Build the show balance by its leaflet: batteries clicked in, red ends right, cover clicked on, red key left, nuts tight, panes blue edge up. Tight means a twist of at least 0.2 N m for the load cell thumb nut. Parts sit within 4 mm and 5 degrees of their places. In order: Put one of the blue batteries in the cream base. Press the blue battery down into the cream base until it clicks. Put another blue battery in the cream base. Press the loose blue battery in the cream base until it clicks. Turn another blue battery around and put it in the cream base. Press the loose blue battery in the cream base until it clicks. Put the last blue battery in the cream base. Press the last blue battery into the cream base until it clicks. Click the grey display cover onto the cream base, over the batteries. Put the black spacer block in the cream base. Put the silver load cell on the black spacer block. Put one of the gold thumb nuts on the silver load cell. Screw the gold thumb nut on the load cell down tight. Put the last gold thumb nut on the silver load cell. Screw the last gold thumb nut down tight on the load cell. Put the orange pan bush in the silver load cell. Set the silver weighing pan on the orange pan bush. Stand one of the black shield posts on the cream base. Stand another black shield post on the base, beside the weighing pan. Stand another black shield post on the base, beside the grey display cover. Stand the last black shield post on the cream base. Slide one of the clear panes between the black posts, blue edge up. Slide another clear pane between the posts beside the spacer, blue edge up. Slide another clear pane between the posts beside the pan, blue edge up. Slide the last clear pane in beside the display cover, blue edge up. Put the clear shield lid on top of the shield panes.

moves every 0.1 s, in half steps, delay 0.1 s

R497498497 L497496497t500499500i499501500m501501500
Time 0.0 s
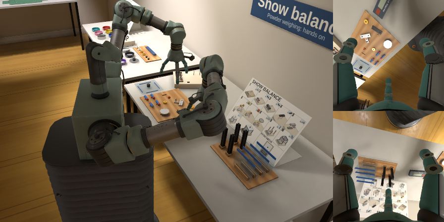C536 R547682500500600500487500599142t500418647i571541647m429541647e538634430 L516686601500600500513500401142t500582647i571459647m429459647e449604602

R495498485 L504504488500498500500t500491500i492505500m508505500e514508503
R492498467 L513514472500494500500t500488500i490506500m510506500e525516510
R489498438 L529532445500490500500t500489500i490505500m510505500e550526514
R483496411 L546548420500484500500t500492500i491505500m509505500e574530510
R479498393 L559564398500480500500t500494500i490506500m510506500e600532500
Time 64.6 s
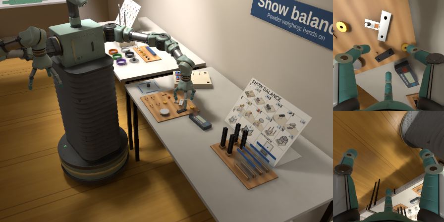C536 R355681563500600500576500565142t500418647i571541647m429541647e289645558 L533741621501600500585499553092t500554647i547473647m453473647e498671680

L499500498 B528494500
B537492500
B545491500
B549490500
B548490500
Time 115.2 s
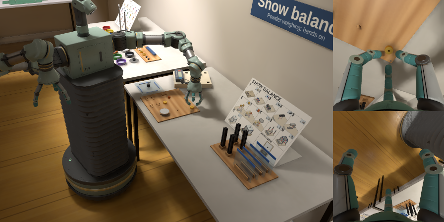C536 R375682527500600500576500565142t500418647i571541647m429541647e308645523 L546747623500600500507500600038t500527647i523487646m477487646e520671686

L493536505
L497520503
hold
hold
Lt500496500i497502500m503502500
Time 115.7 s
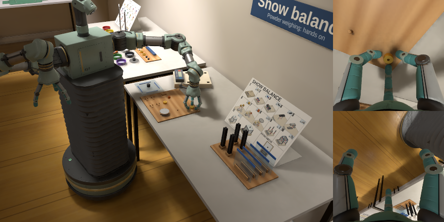C536 R375682527500600500576500565142t500418647i571541647m429541647e308645523 L546754624500600500507500600038t500527647i523487646m477487646e520673686

Lt500489500i491505500m509505500
Lt500497499i496502499m504502499
Lt500498500i498501500m502501500
Lt500499500i499500500m500501500
Lt500494499i495503499m505503499
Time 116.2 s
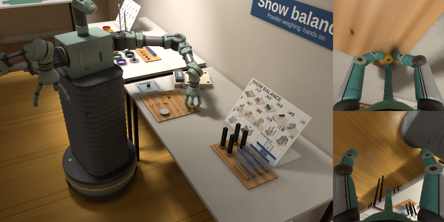C536 R375682527500600500576500565142t500418647i571541647m429541647e308645523 L546754624500600500507500600026t500521646i518489646m482489646e520673686

Lt500492497i491505496m509505496
Lt500499500i500501500m501501500
Lt500498500i497502499m503501499
Lt500495498i493504497m507504497
hold
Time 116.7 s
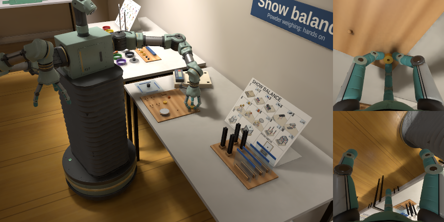C536 R375682527500600500576500565142t500418647i571541647m429541647e308645523 L546754624500600500507500600021t500518647i517490646m484491646e520673686

Lt500494497i492505496
Lm507504497
hold
Lm508504497
hold
hold
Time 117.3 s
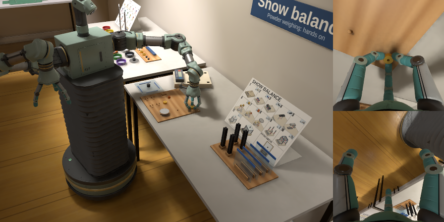C536 R375682527500600500576500565142t500418647i571541647m429541647e308645523 L546754624500600500507500600020t500517646i516491646m484491646e520673686

L500486511499496498500
L502476525499490498500
L509468556499478498500
L516466588500464500500
L521464618500452500500
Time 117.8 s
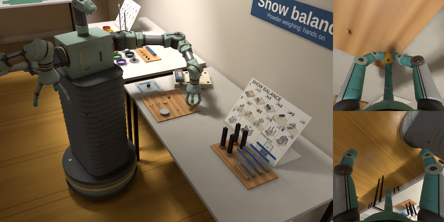C536 R375682527500600500576500565142t500418647i571541647m429541647e308645523 L547750631501600500496500600020t500517646i516491646m484491646e519671694

L525460635500444500500i492504497
L526458644500440500500
L527458646500438500500
L526458644500438500500
L526458644500440500500
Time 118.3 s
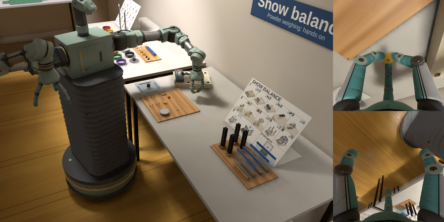C536 R375682528500600500576500565142t500418647i571541647m429541647e308645523 L553742661500600500454500589020t500517646i516491646m484491646e510670716

L526458644500440500500
L527458646502440499500
L526458644502438499500
L526458644501440497500
L526460644499440498500e465506540
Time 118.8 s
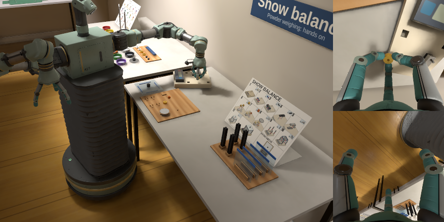C536 R375682528500600500576500565142t500418647i571541647m429541647e308645523 L559733692501600500420500559020t500517646i516491646m484491646e500670731

L525462642500440500500e470506530
L522474626500446500500e481506517
L516488605502456499500e489504510
L512510574502470499500t500495498i491504496m508504496
L507526549502480499500
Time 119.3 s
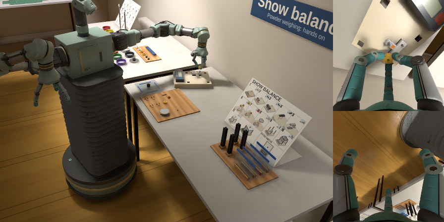C536 R375681528500600500576500565142t500418647i571541647m429541647e309645523 L564729718501600500404501526020t500517646i516491646m484491646e496671736

L502534525
L500534513501494497500
L499524504
hold
L496500499500500500500
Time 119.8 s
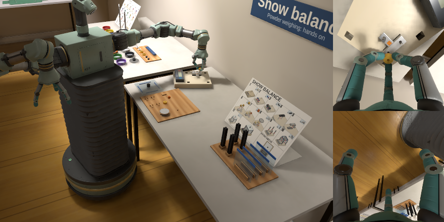C536 R375682528500600500576500565142t500418647i571541647m429541647e309645523 L565736721501600501402501521020t500517646i516490646m484491646e496671736

L496496499
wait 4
L497496499
hold
hold
L497496499
L497496497497500499500
hold
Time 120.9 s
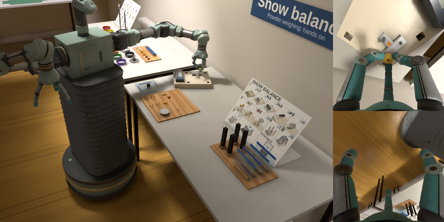C536 R375682528500600500576500565142t500418647i571541647m429541647e309645523 L565736721501600500402501521020t500517646i516490646m484491646e496671736

L497498499
L498502501
L498506501
L498510501
L498510501
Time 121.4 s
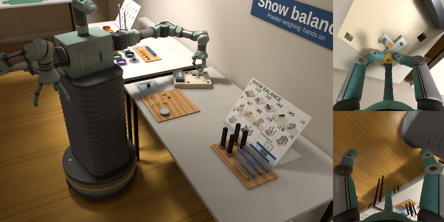C536 R375682528500600500576500565142t500418647i571541647m429541647e309645523 L565738721501600500402502521020t500517646i516491646m484491646e496672736

hold
hold
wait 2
L496502499
L496506499
hold
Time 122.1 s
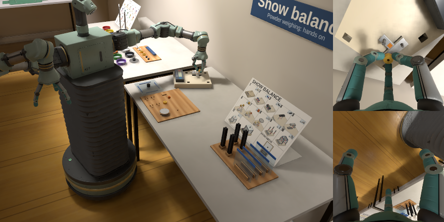C536 R375682528500600500576500565142t500418647i571541647m429541647e309645523 L565739721501600500402501521020t500517646i516491646m484491646e496672736

Lt500497499i493504497m507503497
Li493504496m508504496
Lt500496499i492504496m509504496
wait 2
L498498501500532500500
L498498501500566500500
L498498501502602499500
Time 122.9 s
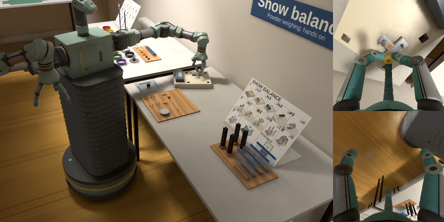C536 R375682528500600500576500565142t500418647i571541647m429541647e309645523 L565740721501600499405501530020t500517646i515490646m484491646e496671736

L498498501502624499500
L497498499502636499500e501500496
L497496499502642499500
L497496499502642499500
L498498501502644499500
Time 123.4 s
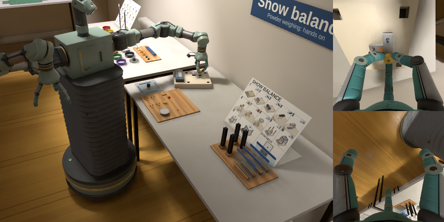C536 R375682528500600500576500565142t500418647i571541647m429541647e309645523 L565740721501600500467501594020t500517646i515490646m483492646e496671736

L497498499502644499500t500495498i493505497m510502496
L497496499502644499500e502500495
L497496499502642499500
L498496501502642499500
L498498501502644499500
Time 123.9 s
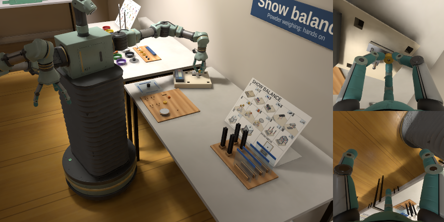C536 R375682528500600500576500565142t500418647i571541647m429541647e309645523 L565740721501600500566499575020t500518647i515491646m484492646e496670736

L497496499502644499500
L497496499502644499500e504502494
L497496499500642500500
L498498501500642500500
L498496501502644499500
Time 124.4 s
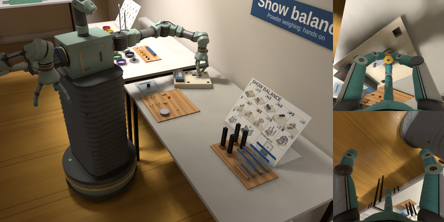C536 R375682528500600500576500565142t500418647i571541647m429541647e309645523 L565740721501600499598499479020t500518647i516491646m484491646e496670736

L498496501502644499500
L496496501502644499500
L496498501500642500500
Re501500497 L498496501500642500500e503504497
L498496501500642500500
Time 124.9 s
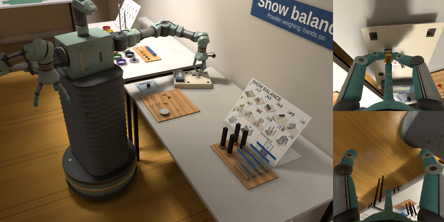C536 R375682527500600500576500565142t500418647i571541647m429541647e309645523 L565740721501600499530499404020t500518647i516491646m484491646e497669735

L498496501502644499500
L498498501502644499500
L498496501502640499500
L498496501500624500500
L499496503500600500500
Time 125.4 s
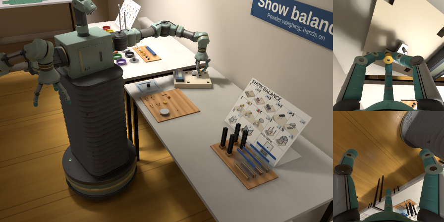C536 R375682527500600500576500565142t500418647i571541647m429541647e309645523 L565740721500600500432500427020t500518647i516491646m484491646e497669735

L498496501500564500500
hold
L498496501
L498496501500502500500
hold
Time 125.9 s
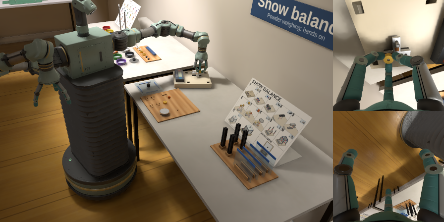C536 R375682528500600500576500565142t500418647i571541647m429541647e309645523 L565740721500600500410500456020t500518647i516491646m484491646e497669735

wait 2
Lt500497499i496502498m505501498
Lt500501500i499500500m501500500
Lt500502500i501499500m499499500
Lt500503500i502499500m498498500
L498498501t500503500i503498500m497498500
hold
Lt500502500m499499500
hold
L498494501498484501500m500499500
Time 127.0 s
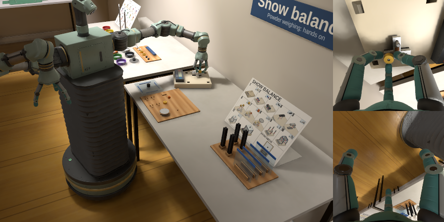C536 R375682528500600500576500565142t500418647i571541647m429541647e309645523 L565740721500600500410500456029t500523647i519489647m481489646e497669735

L498490501493454505500
L499486503490418508500m499500500
L499486503490388512500
L499488503494370513500
Re502498499 L498492501500362511500e505508496
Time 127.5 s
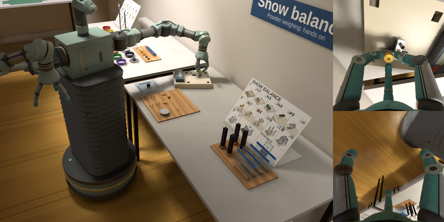C536 R375682528500600500576500565142t500418647i571541647m429541647e309645523 L565739721496600494442493419030t500523647i520488647m480489646e498669733

L497494499503358509500
L497496499506358511500
L496498501506356511500
L498498501506356511500
L498496501506356511500
